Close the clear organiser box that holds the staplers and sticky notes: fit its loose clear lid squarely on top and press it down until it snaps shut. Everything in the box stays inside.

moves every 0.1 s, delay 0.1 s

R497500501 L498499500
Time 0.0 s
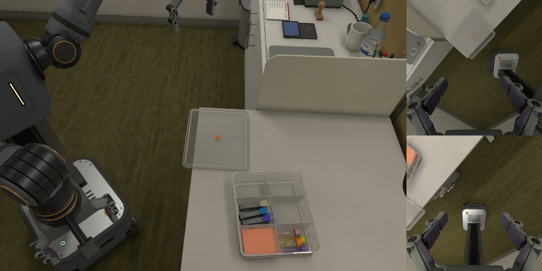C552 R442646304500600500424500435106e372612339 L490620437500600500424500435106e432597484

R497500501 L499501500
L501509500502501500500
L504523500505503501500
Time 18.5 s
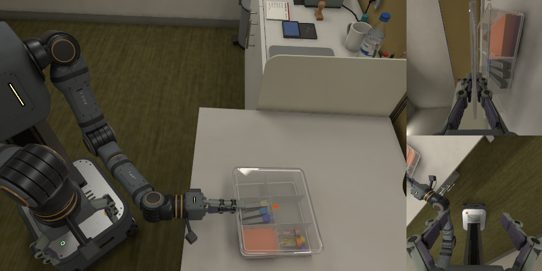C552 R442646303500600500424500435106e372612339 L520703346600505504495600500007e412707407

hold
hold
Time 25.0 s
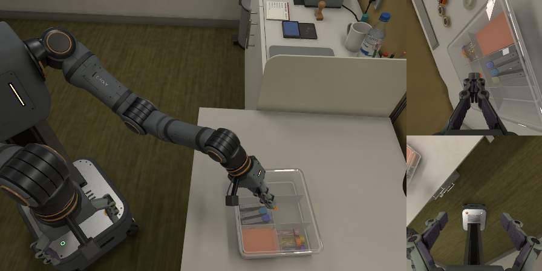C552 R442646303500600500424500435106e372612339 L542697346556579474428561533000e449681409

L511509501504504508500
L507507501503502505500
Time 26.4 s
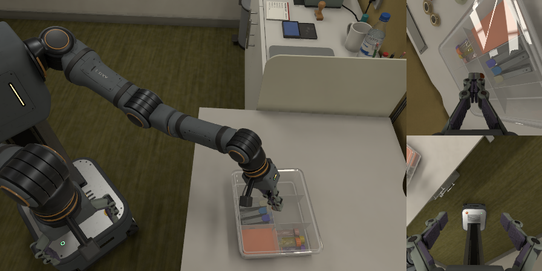C552 R442646303500600500424500435106e372612339 L546700346546586477424551539000e454668405

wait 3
L498499500
L498500500
L498501501
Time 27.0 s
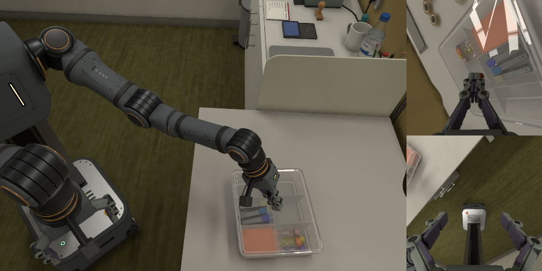C552 R442646303500600500424500435106e372612339 L546700346546586477424551539000e454668405

hold
L498500501
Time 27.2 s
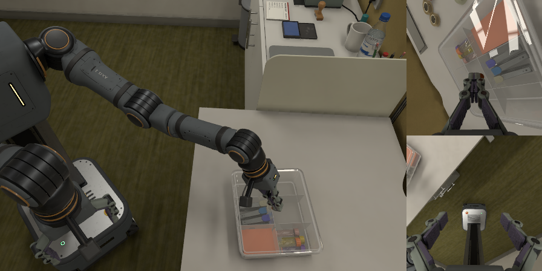C552 R442646303500600500424500435106e372612339 L546701346546586477424551539000e454668405

hold
L498499500
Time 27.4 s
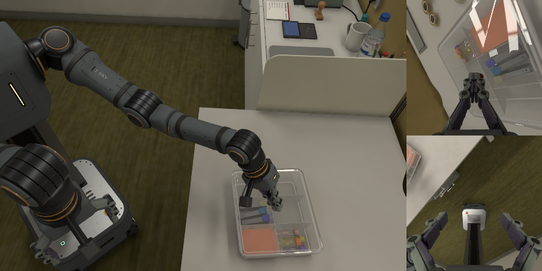C552 R442646303500600500424500435106e372612339 L546701346546586477424551539000e454668405

L498499500
L498500501
hold
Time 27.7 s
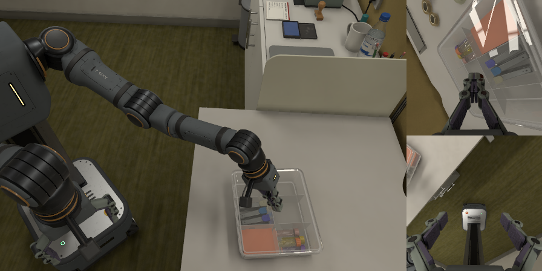C552 R442646303500600500424500435106e372612339 L546701346546586477424551539000e454668405

L498500501
hold
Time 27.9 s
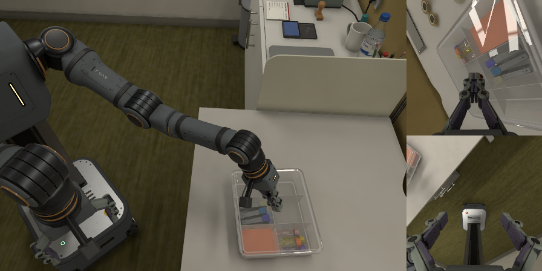C552 R442646303500600500424500435106e372612339 L546702346546586477424551539000e454668405

L498500501
hold
L498500501
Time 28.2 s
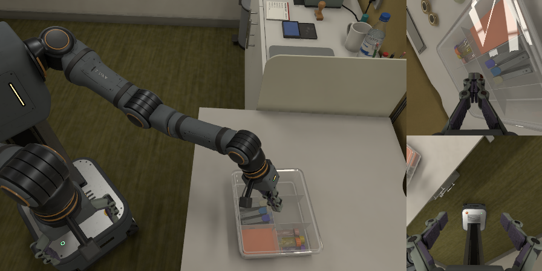C552 R442646303500600500424500435106e372612339 L546702346546586477424551539000e454668405

hold
L499499500
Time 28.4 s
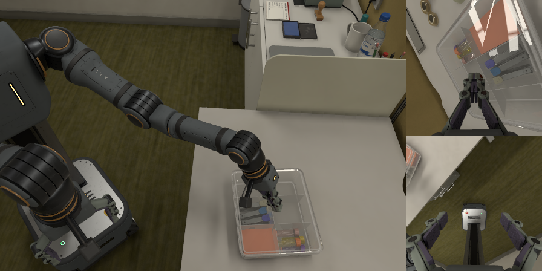C552 R442646303500600500424500435106e372612339 L546702346546586477424551539000e454668405

L499499500
L498500500
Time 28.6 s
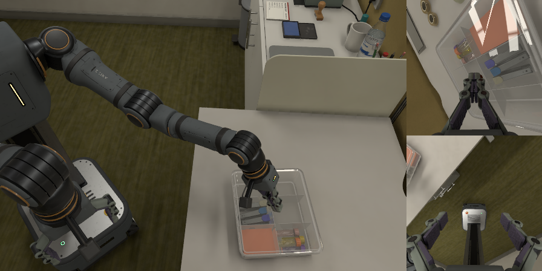C552 R442646303500600500424500435106e372612339 L546702346546586477424551539000e454668405

hold
hold
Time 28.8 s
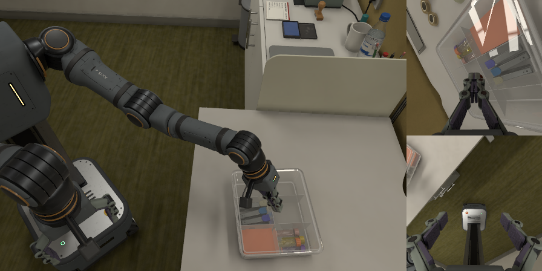C552 R442646303500600500424500435106e372612339 L546702346546586477424551539000e454668405

L498498501
hold
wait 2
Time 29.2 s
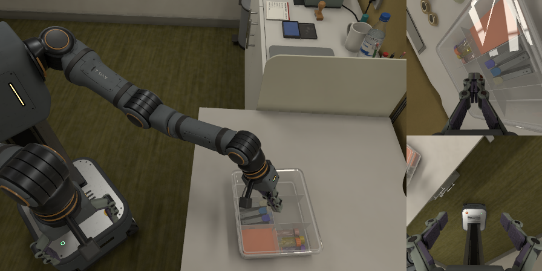C552 R442646303500600500424500435106e372612339 L546702346546586477424551539000e454668405

hold
hold
L498499500
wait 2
L498500500
L497500501
hold
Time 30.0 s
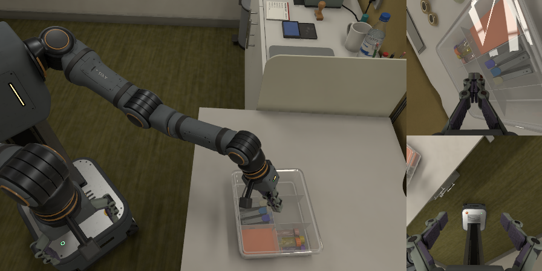C552 R442646304500600500424500435106e372612339 L546702346546586477424551539000e454668405

L496500501
hold
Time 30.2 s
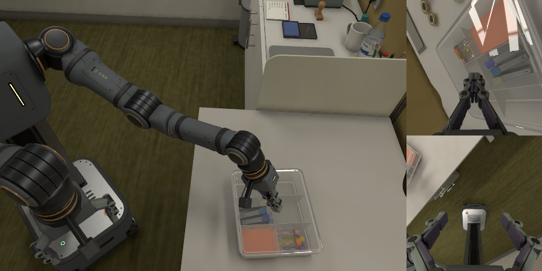C552 R442646303500600500424500435106e372612339 L546702346546586476424552539000e454668405

hold
L497498500
